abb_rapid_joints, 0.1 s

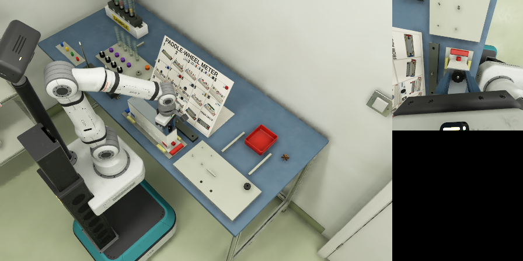R joints 28 -13 137 0 56 -132, 305 -128 119, 0 0 -100, -97 -24 0, 37. Torso joints 420. Base. Camera -207 -819 1356, 39 40 -83, 72 -69 0
MoveAbsJ [27.7,-12.7,136.9,0.1,55.8,-131.5], vmax, fine, tool0;
g_MoveTo 37.1;
Set_torso [420.4];
Set_base [0.0,0.0,0.0];

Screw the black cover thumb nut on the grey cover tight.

MoveAbsJ [27.6,-12.9,137.2,-0.1,55.3,-131.4], vmax, fine, tool0;
g_MoveTo 20.1;
Set_base [0.1,0.1,0.0];
